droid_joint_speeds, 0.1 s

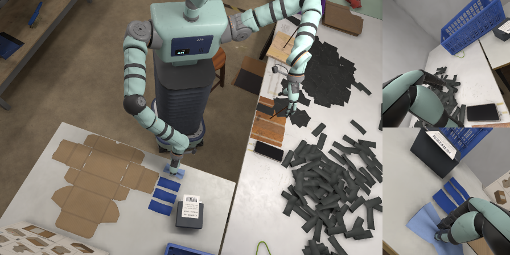R joints 84 30 -114 76 -150 69 -77, 566 -147 764, 0 0 -100, 87 -50 0, 0, tips 13 31 106, 18 43 106, 3 42 106. L joints -2 128 12 119 112 -52 58, 445 342 1126, 0 0 -100, -100 0 0, 81, tips 13 10 103, 18 -89 104, 3 -90 105. Torso joints 263. Base. Camera 861 -240 1992, -39 17 -91, 20 98 10

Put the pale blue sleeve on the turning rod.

[0.00, 0.00, 0.00, 0.00, 0.00, 0.00, 0.00, 1.00, -0.001, 0.011, -0.006, -0.006, -0.021, -0.002, 0.000, 0.000, 0.000, 0.00, 0.00, 0.00, 0.00, 0.00, 0.00, 0.00, 0.00, 0.000, 0.000, 0.000, 0.000, 0.000, 0.000, 0.000, 0.000, 0.000, 0.000, 0.000, 0.000, 0.00]
